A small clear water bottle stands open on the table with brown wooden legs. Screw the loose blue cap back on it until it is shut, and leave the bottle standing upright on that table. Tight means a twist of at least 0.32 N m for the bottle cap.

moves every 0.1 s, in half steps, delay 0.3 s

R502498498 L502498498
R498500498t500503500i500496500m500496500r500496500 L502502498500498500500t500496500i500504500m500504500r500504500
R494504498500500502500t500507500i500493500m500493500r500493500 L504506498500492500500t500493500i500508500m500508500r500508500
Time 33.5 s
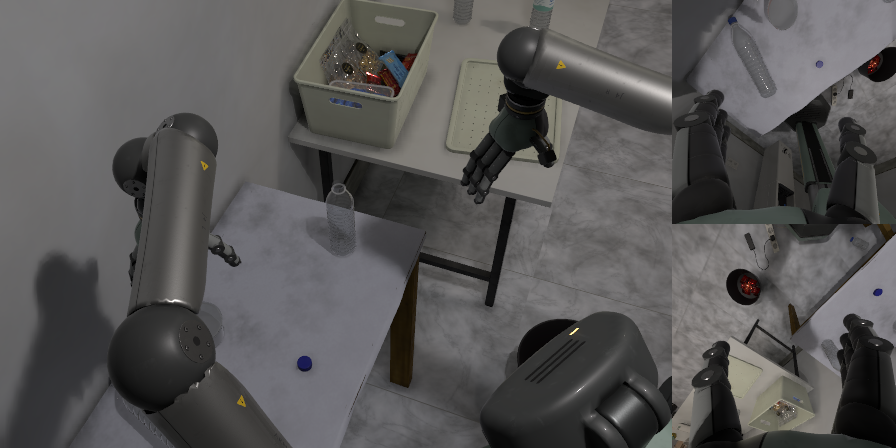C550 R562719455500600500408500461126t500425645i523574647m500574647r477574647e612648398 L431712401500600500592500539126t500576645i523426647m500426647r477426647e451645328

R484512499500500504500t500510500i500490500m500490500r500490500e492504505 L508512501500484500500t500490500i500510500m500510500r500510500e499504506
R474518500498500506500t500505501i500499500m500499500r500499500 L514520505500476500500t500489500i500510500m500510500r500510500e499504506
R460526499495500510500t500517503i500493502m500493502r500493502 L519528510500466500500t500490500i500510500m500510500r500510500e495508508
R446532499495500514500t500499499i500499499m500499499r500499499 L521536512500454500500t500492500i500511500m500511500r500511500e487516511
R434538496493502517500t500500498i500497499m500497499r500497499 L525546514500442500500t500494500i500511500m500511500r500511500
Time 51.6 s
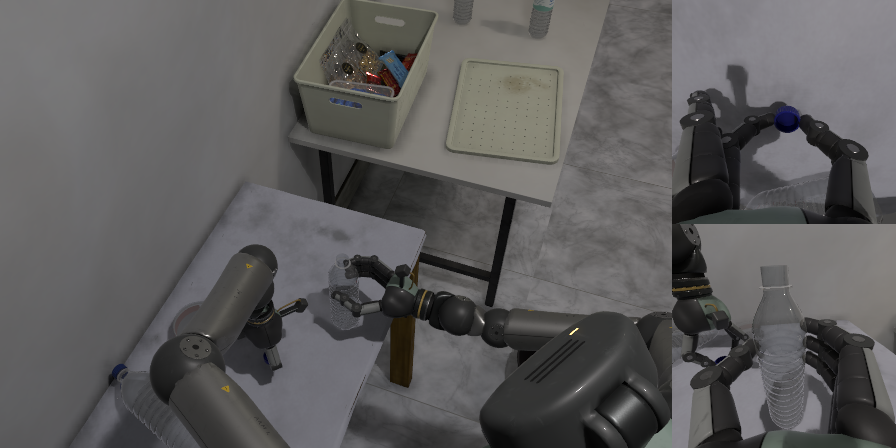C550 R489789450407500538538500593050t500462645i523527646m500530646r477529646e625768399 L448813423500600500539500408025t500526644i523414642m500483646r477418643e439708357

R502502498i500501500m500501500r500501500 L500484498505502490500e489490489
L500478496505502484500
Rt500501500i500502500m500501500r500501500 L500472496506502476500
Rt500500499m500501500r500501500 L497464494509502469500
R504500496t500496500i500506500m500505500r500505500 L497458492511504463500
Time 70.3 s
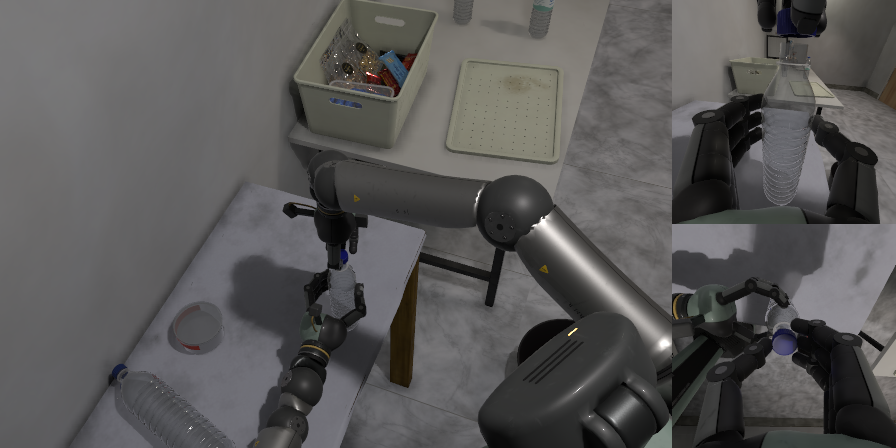C550 R486763448501600505516495599026t500478646i523516646m500522648r477516646e549675394 L485789447530500596596500470051t500538645i523473646m500470646r477470646e440775306

R506502497
R506506497
R504510498
R504514498
R502514498
R502514498
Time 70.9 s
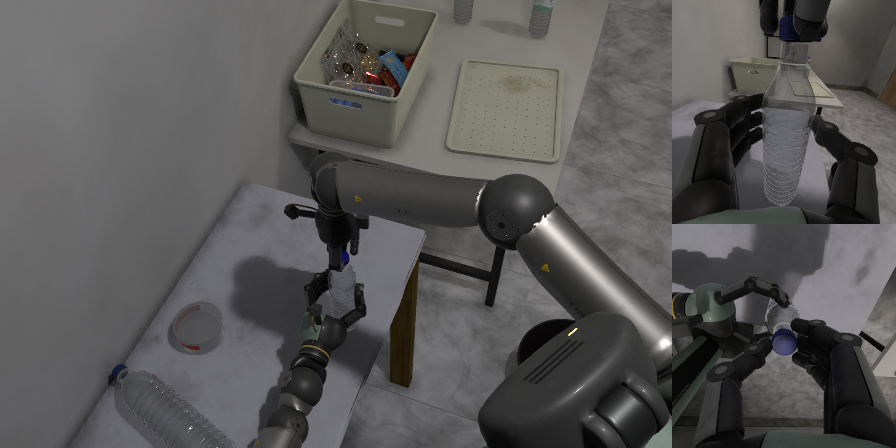C550 R487764448501600505516495599026t500478646i523516646m500522648r477516646e549674394 L485789447530500596596500470051t500538645i523474646m500470646r477470646e440775306

R502510498
hold
Rt500505498i500499500m500493498
hold
hold
R506506497503520512500t500508498i500498499m500490497r500498499
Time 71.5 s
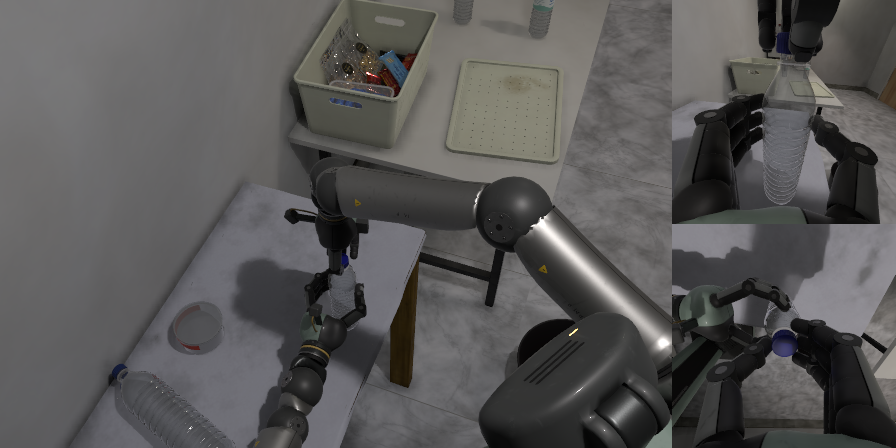C550 R486767448501600505516495599025t500479645i523516646m500522647r477516646e549676395 L485789447530500596596500470051t500538645i523474646m500470646r477470647e440775306

R506506495506542523500t500516495i500494498m500485496r500494498e558492545
R504506494506564519500t500524490i500489496m500480494r500489496
R502508496505582510500t500526488i500490496m500479493r500489496e510530523
R496508498502588504500t500524489i500492497m500476492
R498508500500592502500m500472490
R498508502500592500500
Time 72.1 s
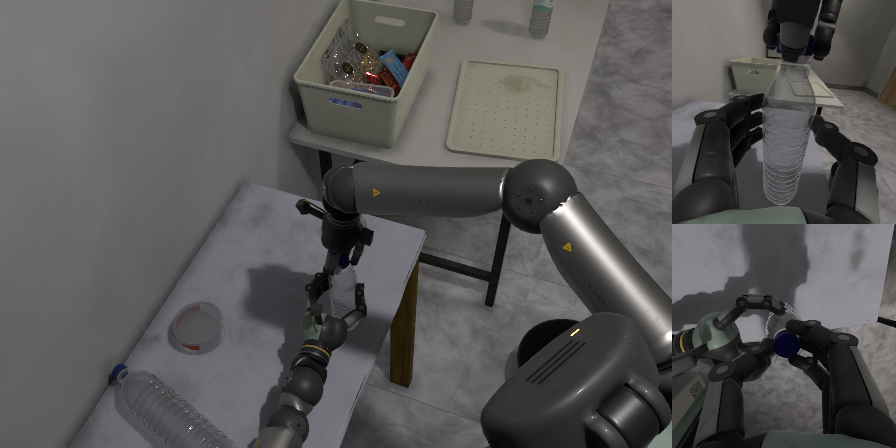C550 R487768448492599511551494586024t500482644i523509644m500524647r477509644e557675401 L485789447530500596596501470051t500538645i523474646m500470646r477470647e440775307

R500508502500594500500
R502510504500596500500t500520491m500472490e435554462
R502508504500588500500m500471490e436552454
R502506502500554500500e459536468
R502506498500520500500
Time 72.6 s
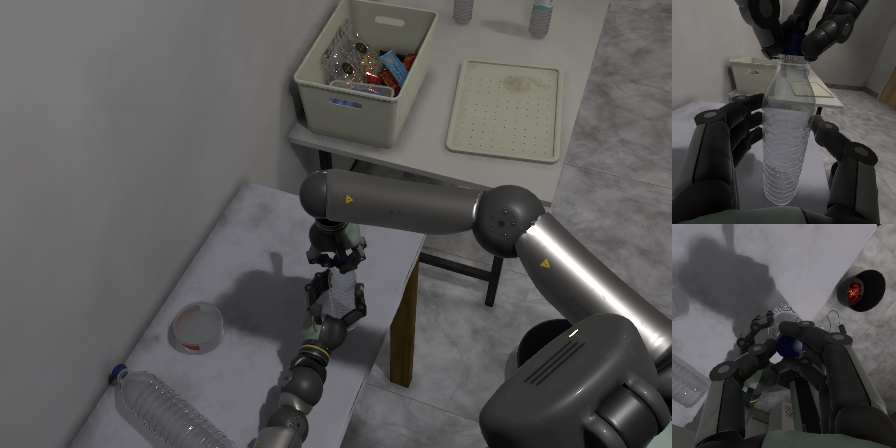C550 R485768448503599515598495517023t500484644i523504642m500525647r477504642e549684399 L485789447530500596596500470051t500538645i523474646m500470646r477470647e440775307

hold
hold
R504502498 L502492498
R506496497500500502500 L502488494
R511496489496500502500e517480511 L507486487
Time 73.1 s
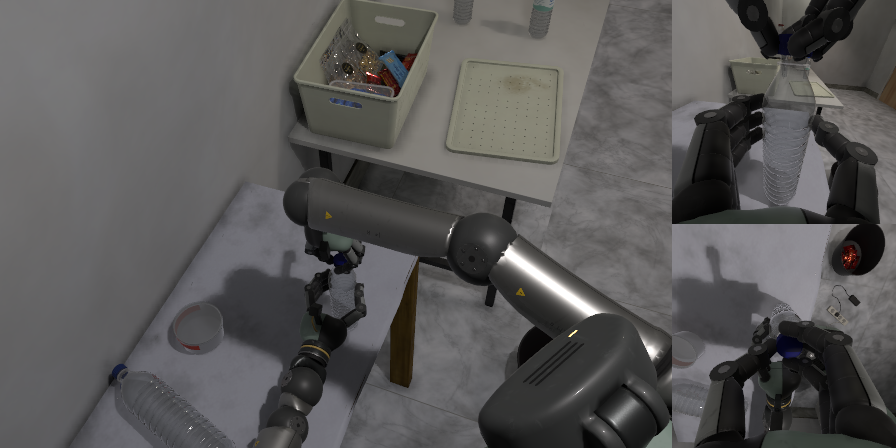C550 R485768448508599513599494484023t500485644i523503642m500526648r477504642e540690392 L485789447530500596596501470051t500538645i523474646m500470646r477470647e440775307

R516496479494500501500m500470489 L514486479
R518500473492500503500 L516490475e493496489
R518504475488502505500 L514496477
R513512485488502503500 L511500487
R508516495490500503500 L506504497500500498500
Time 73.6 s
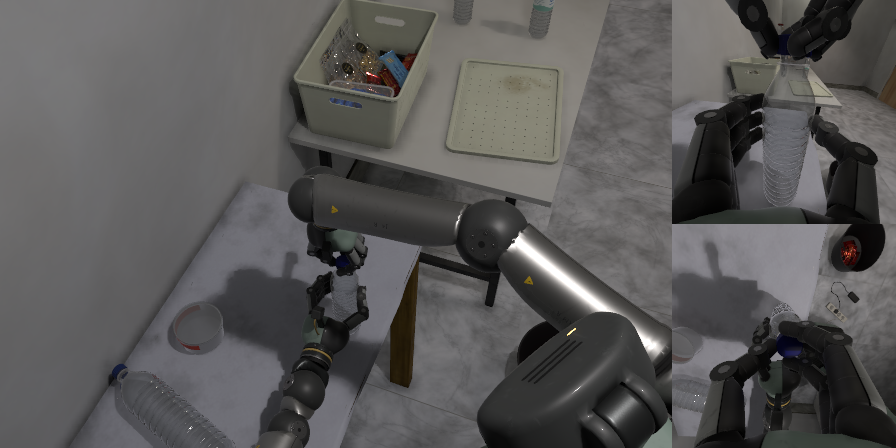C550 R487767446507599510599494484023t500485644i523503642m500526648r477504642e543686394 L487788444529500596596501471051t500538645i523474646m500470646r477470647e439775304

L502502498
hold
R504508496498500500500
Rt500519492
hold
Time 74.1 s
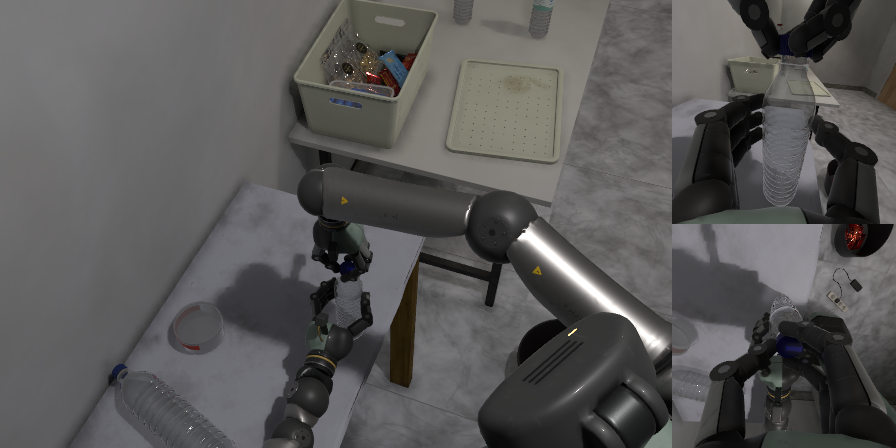C550 R488768443505600502599495484023t500485644i523503642m500526647r477504642e546685397 L488789441530500595595500470051t500538645i523474646m500470646r477470647e439775303

hold
hold
R506508499498528502500
R506508501496558502500e496514502
R506508504498578502500e498510502
R508508505500594502500e501512506
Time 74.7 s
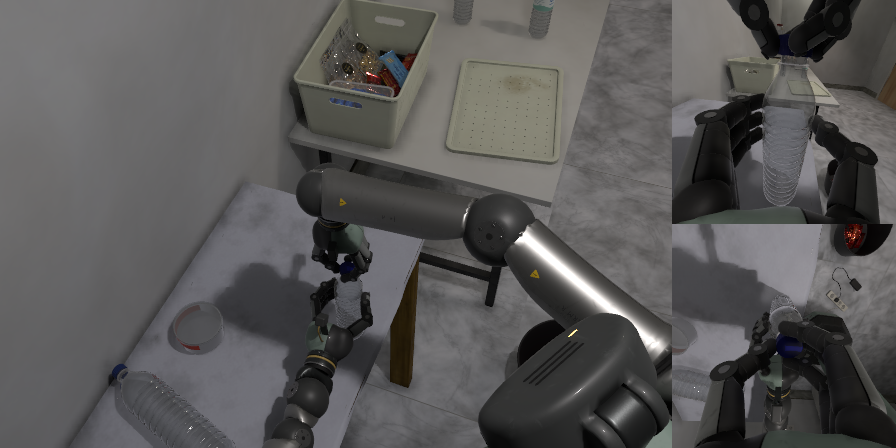C550 R488768443506600501599495484023t500485644i523503641m500526647r477504642e546686396 L488789441530500596596500470051t500538645i523474646m500470646r477470647e439775303

R510508503500600502500e505512510
R510508503500600500500e511508513
R512508501500602500500e515504515
R512508501500604500500e520506520
R512508499500602500500e522506522
